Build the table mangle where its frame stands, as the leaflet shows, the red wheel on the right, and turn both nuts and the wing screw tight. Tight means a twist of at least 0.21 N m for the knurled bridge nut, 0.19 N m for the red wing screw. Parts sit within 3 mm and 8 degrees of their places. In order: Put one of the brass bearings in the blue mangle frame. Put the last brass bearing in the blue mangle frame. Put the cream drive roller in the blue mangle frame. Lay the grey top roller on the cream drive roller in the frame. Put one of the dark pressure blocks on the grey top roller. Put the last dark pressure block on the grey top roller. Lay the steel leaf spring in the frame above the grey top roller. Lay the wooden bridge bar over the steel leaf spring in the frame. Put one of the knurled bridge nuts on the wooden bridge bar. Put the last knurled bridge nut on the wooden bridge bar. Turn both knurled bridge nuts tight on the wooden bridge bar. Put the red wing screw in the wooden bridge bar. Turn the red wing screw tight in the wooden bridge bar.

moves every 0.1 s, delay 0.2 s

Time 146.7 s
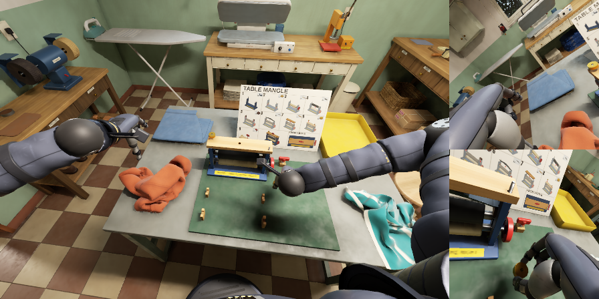C549 R550654344485599509555501584012t516528624i515566625m507545563r490542556l478542551e610563306 L438605355499597522506522403064t515507624i515400626m506457575r490460566l478461560e373571274

R499460510500476500500 L549510527492484498500t500496500i500504500
R497464516500476500500 L548512527492484498500t500495500i500506500
R496469523500476500500e512491483 L548513528492485498500
R495472528500477500500e507493490 L548514527493485497500t500496500i500503500
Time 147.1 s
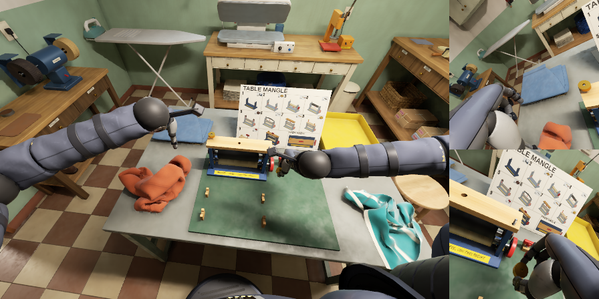C549 R548635350483599502516500599012t516529624i515566625m507545563r490542556l478542551e620556295 L462611368498600507533508406052t515500624i515409625m506457575r490460566l478461560e398574298

R495476531500477500500e499490500 L547515526493485497500t500497500i500503500m500500499
R495480532500478500500 L543517524494485497500t500491500i500509500m500500498r500500498l501500498
R495486528500481501500 L534520519495487496500t500499500i500502500m500500499r500500499l501500500e552496510
R495493522500485501500 L523520514496490497500i500498500r500501500e538490505
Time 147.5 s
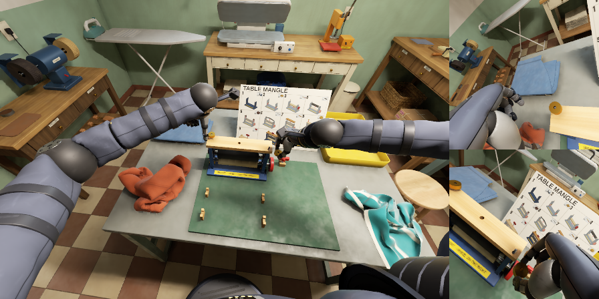C549 R547625362484599497486501599012t516529624i515566625m507545563r490542556l478542551e620551294 L480616377501600497552497415046t515495624i515413625m506456574r490460566l479461560e427574309

R497499513501490500500 L512514508498494498500t500503500m500500501r500500501l500500501e522493502
R499501505501495500500 L504508503500497498500e509497502
R499501501 L500503501e502500501
hold
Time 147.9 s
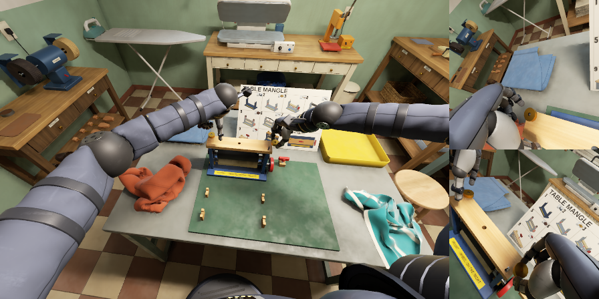C549 R546625368483598495470500596012t516529624i515566625m507545563r490542556l478542551e617549297 L487624381505600493561491421047t515496625i515411625m506457574r490460566l479461560e439572310

L500500499500500500500
hold
hold
R495501498 L500500500
R490502496t499510497r500501500
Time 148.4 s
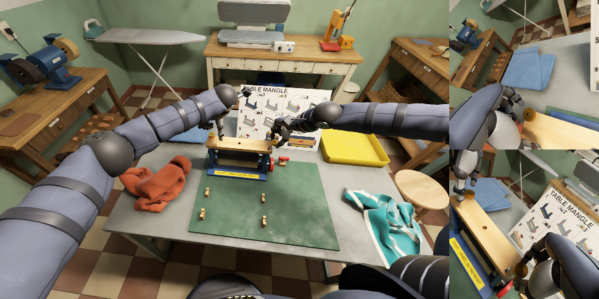C549 R545625368483598495471500596012t516529624i515566625m507545563r490542556l478542551e617549297 L488624381506600493561491421047t515496625i515411625m506457574r490460566l479461560e439572310

R489503496
R491504497
R495506498
R499507499
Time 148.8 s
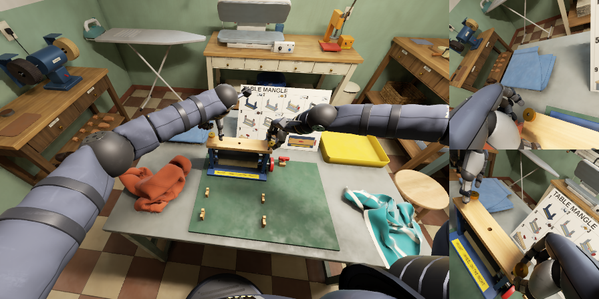C549 R541626367483598495471500596012t515529624i515566625m507545563r490543556l478542551e616550299 L488624381506600493561491421047t515496625i515411625m506457574r490460566l479461560e439572311

hold
hold
hold
R500501500
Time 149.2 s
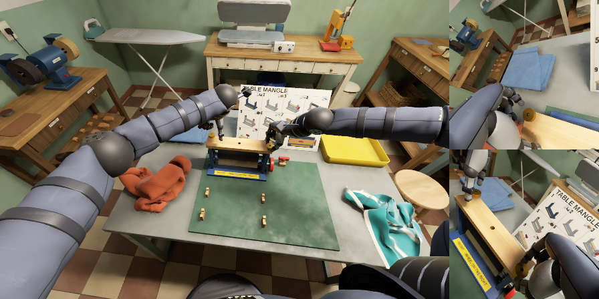C549 R541628367483598495471500596012t515529624i515566625m507545563r490543556l478542551e615551300 L488624381506600493561491421047t515496625i515411625m506457574r490460566l479461560e439572310

R500503500t501509498i502489497
R500504500
R500504500
hold
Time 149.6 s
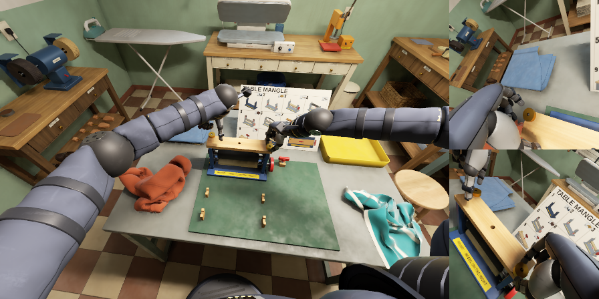C549 R541630367483598495470500596012t515528624i516566625m507545563r490543556l478542551e615551300 L488624381506600493561491421047t515496625i515411625m506457574r490460566l479461560e439572310

Rt501507498i501493498
Rt500503500i500498500
Rt500499500i500501500
R500500499t500498500i500502500
Rt500497500i500503500
Rt500495500i500504500
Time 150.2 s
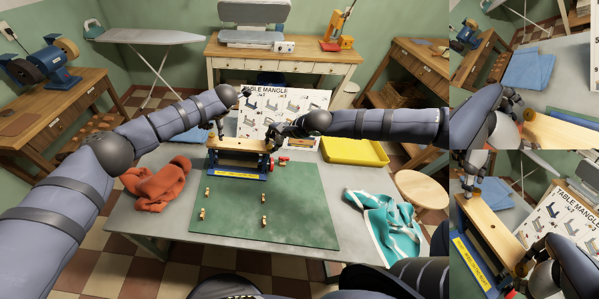C549 R541630367483598495471500596015t515527624i516568625m507545563r490543556l478542551e615551300 L488624381506600493561491421047t515496625i515411625m506457574r490460566l479461560e439572311

R500500500t500492500i500507500m500499505r500499502l501498504
Rm500498507r500498506l500499503
Ri499504500m499498508r500499504l501498506
Rm499500506r500499503l500499503
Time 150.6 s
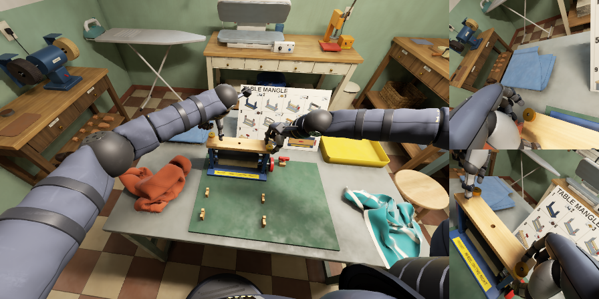C549 R541630367483598495471500596024t515519624i516575625m507543568r490541560l478540554e615551300 L488624381506600493561491421047t515496625i515411625m506457574r490460566l479461560e439572311

R500497500500499499500m499501504r500500502l500500503
R500492499m500501503l500500502
R500488497500498497500t500492500i500507500r500500502
R501489494499496492500t500490500i500510500r500500502
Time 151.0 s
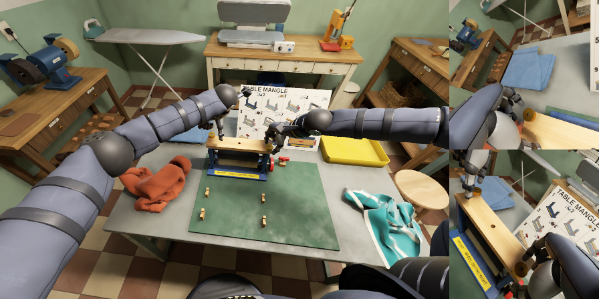C549 R541628367484599494470501595026t515519624i515576625m506544573r490541562l478540557e615551300 L488624381506600493561491421047t515496625i515411625m506457574r490460566l479461560e439572310

R501494492499494488500t500493500i500507500r500500502l501500501 L500502500
R501501492499494488500t500491500i500508500r500500502l501500501 L499507500
R501507494499495491500 L499511500
R500510497499498495500 L500512500
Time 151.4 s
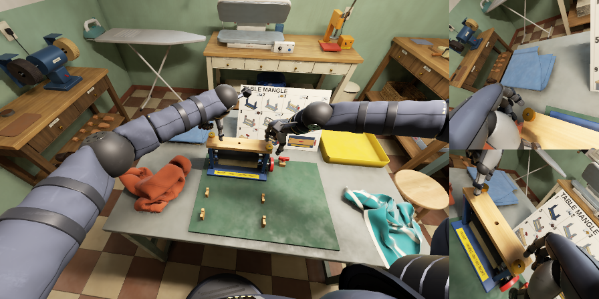C549 R542626363501600492463507592042t515508624i515586625m506544574r490541565l479540559e614548302 L488626381506600493561491421047t515496625i515411625m506457574r490460566l479461560e439573310

R501509496r500499501 L500509500500501500500
R504505491500500500500 L500505500
R508501488
R513500492
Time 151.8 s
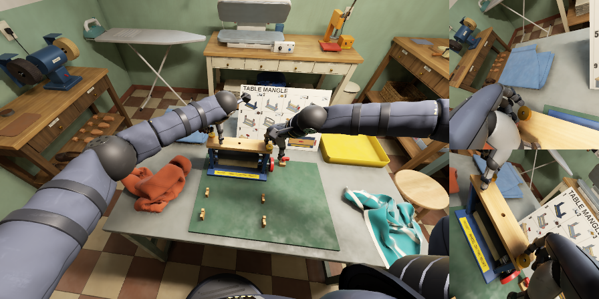C549 R543629361504600492462509592048t515504624i515591625m506544574r490540566l479540559e614548301 L487629381506600493560491421047t515496625i515411625m506457574r490460566l479461560e439575310

R516500494i500493501 L502499497
R515500492i500490501e512507485 L506499492
R510500489i501489501e510508487 L511499490
R503500488i501490501 L515499495
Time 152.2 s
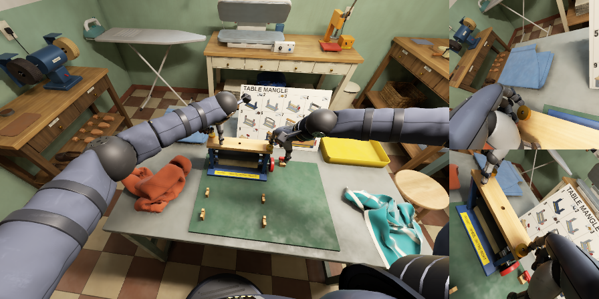C549 R549629358504600492462509592050t515504624i514594625m506544574r490540566l479540559e618550296 L489629379506600493560491421047t515496625i515411625m506457574r490460566l479461560e439575309

R496499491i501497500 L517499498500500500500
R491500492i500502500 L517499496i500509501
R487500494 L513499493i500511501
R483500498i501506500 L506500490i500511501
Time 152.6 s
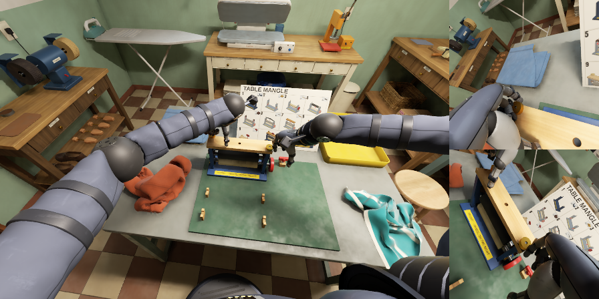C549 R547629354504600492462509592045t515504624i514584625m506544574r490540566l479540559e619552294 L495629378505600493560491421049t515496625i515408625m506457574r490460566l479461560e444575309

R480500502i502507500 L497500490i500502501
R481500507i502510500 L490500491i500498500
R487500512i501511499 L485501494
R497500513i500511499 L484501496i500497500
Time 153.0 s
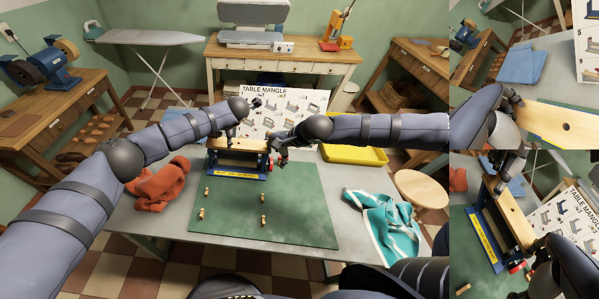C549 R541629355503600492462509592045t515504624i516584626m506544574r490540566l479540559e616552300 L495629374505600494560492421046t515496625i515414626m506457574r490460566l479461560e441577310

R505500510 L483502499i498493499e484499500
R510500508 L483502503i498489499
R514500507i498501500 L485501508i498487499
R517501504i498497500 L491501512i499485499
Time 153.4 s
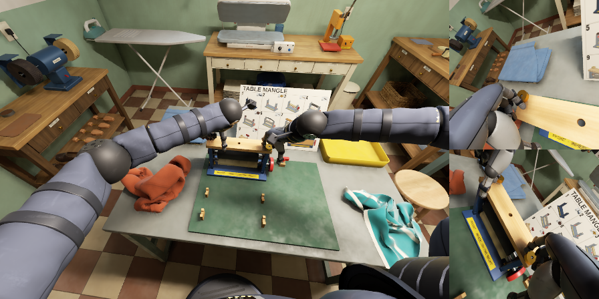C549 R543629359503600492461509592052t515504624i518598625m506544574r490540566l479540559e615551302 L488629373505600494560492420043t515496625i515418626m506457574r490460566l479461560e435576310

R519501500i497493501 L501501513i500488499
R518501494i497490501 L510500510i500499500
R513500489i497488501 L515498507i501504501
R504499487i499488501 L516498504i501506501
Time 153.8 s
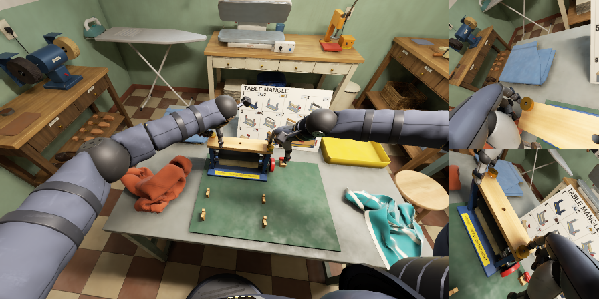C549 R549629358504600492462509592052t515504624i515598624m506544574r490540566l479540559e619552295 L489629377505600493560491421050t515496625i514405625m506457574r490460566l479461560e438576309

R495499490i500496500 L516499500i502509501
R490500493i501500500e497497504 L515500497i501512501
R487500495i501502500 L512500493i501513501
R483500497i503504500 L507500489i500511501
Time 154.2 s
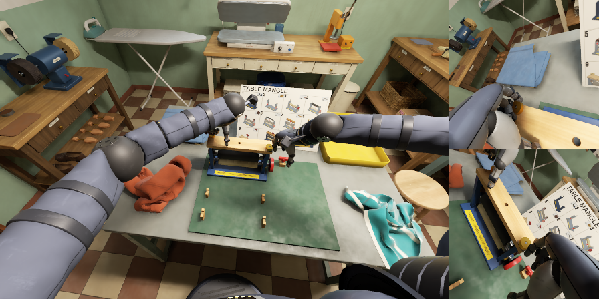C549 R548629354504600492462509592045t515504624i513585625m506544574r490540566l479540559e620551294 L495629378505600493560491421048t515496625i515409625m506457574r490460566l479461560e444575309

R480500501i503507500 L498499489i500501500
R481500506i503510500 L489500491i499497500
R486500511i502511500 L484502494i499495500
R495501513i501511499 L484502496e481498500
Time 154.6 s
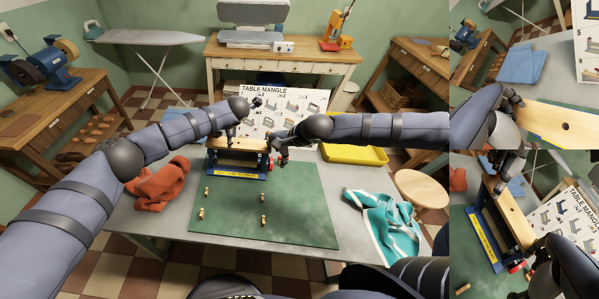C549 R541629355504600492462509592046t515504624i516586626m506544574r490540566l479540559e616551300 L494629374506600494560492420045t515496624i516415626m506457574r490460566l479461560e442576310

R505501511i499504499 L483502499i499493499e484498500
R511500508i498499500 L483501503i499490499
R514500506i498496500 L485501508i499487499
R517500503i497493501 L491502512i499485499
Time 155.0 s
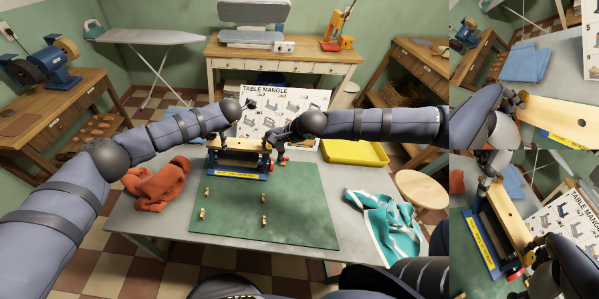C549 R543629359503600492461509592051t515504624i517597624m506544574r490540566l479540559e615551301 L488629373505600494560492420044t515496625i515418626m506457574r490460566l479461560e435576310

R519501499i497489501 L501501513i500488499
R518501493i497487501 L511499510i500499500
R513500488i499486501 L516498506i501505501
R504499487i500489501 L516498503
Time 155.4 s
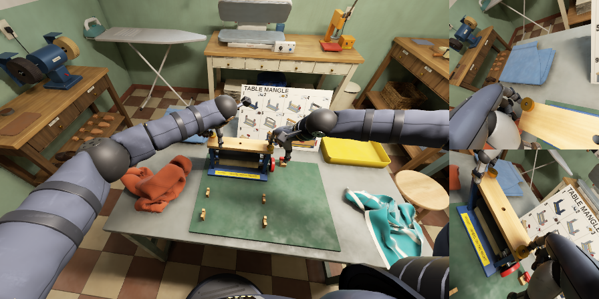C549 R549629358504600492462509592048t515504624i514589625m506544574r490540566l479540559e618551295 L489629377505600493560491421051t515496625i514404625m506457574r490460566l479461560e437575309

R494499490i501500500 L515499500i501509501
R489500493i501504500 L515500497i501512501
R487500495i501505500 L513500493i500513501
R484500497i501506500 L508500489i500512501
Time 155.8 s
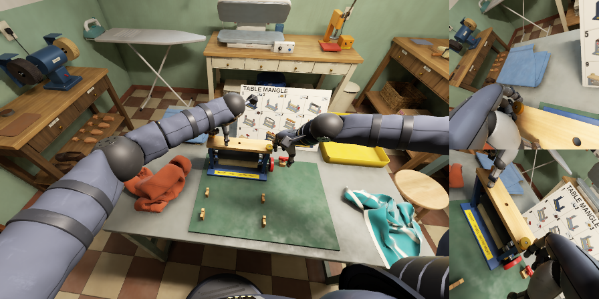C549 R548629354504600492462509592045t515504624i514584625m506544574r490540566l479540559e620552294 L495629378505600493560491421050t515496625i515405625m506457574r490460566l479461560e445575309

R481500501i502508500 L498500489i500503500
R481500507i502510500e487495516 L489501491i500497500
R486500511i502512499 L484501494
R496500513i501512499 L483501496e481499500
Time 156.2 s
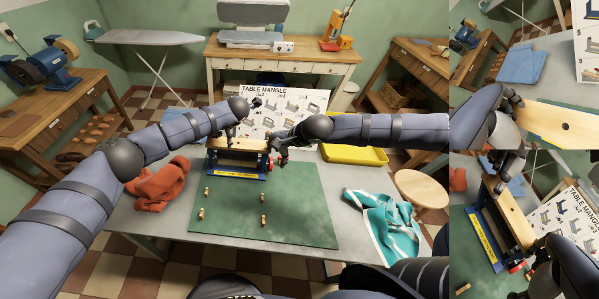C549 R541629355504600492462509592046t515504624i516586626m506544574r490540566l479540559e616551300 L494629374505600494560492420045t515496624i516415626m506457574r490460566l479461560e442576310

R506500511i500506499 L483501499i498494500
R511500508i499499500 L484501503i498489499
R513500505i498495500 L486501507i498487499
R516501503i497492501 L491502512i499486499
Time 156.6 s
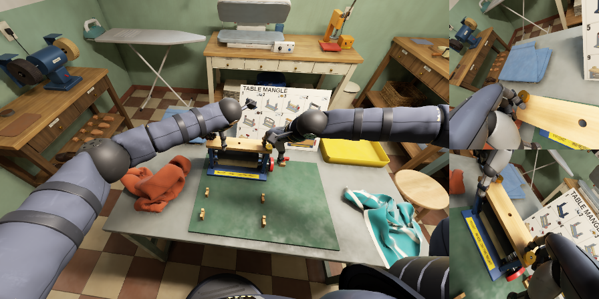C549 R542629359503600492461509592051t515504624i518597624m506544574r490540566l479540559e614550301 L489629373505600494560492420043t515496624i515419626m506457574r490460566l479461560e434576310

R516501501i497489501 L498501511i500488499
R512501498i497487502 L503499504i501499500
Ri499487501 L503498499i501504500
Ri500489501
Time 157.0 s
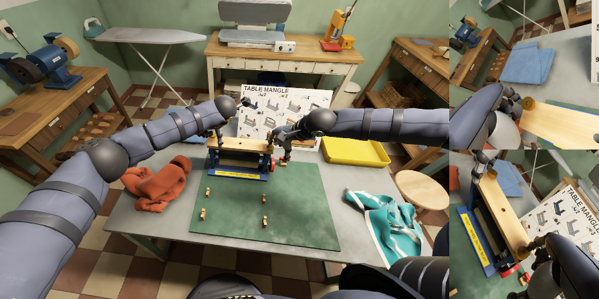C549 R548629359503600492462509592048t515504624i513591625m506544574r490540566l479540559e617551297 L487629376505600493560491421050t515496625i514405625m506457574r490460566l479461560e435576309

L498500499i501506501
L499500500i501507501
Ri502498500 L501500500i501507501
R503500495i503500500 L506499502i500507501
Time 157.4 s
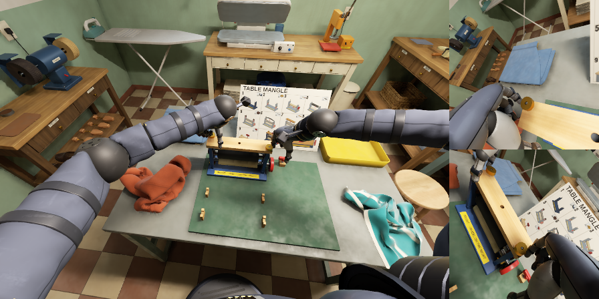C549 R548629359504600492462509592045t515504624i513585625m506544574r490540566l479540559e618551297 L487629376505600493560491421049t515496625i515408625m506457574r490460566l479461560e436576309

R506500491i503501500 L511499506
R504500489i503501501 L516499506i501507501
R500500489 L520500503i503508501
R494500491i502502500 L521500498i503511501
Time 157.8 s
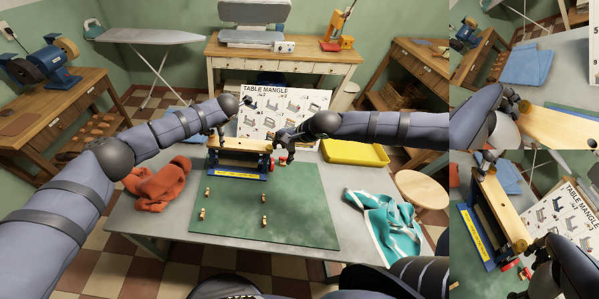C549 R550629357504600492462509592046t515504624i515586625m506544574r490540566l479540559e620551294 L490629379505600493561492421050t515496625i513406625m506457574r490460566l479461560e441575310

R489500493i501502500 L518500494i503514501
R484500495i501504500 L509500490i500512500
R480499499 L500499489i499500500
R480499505i501507500 L492500491i499494500
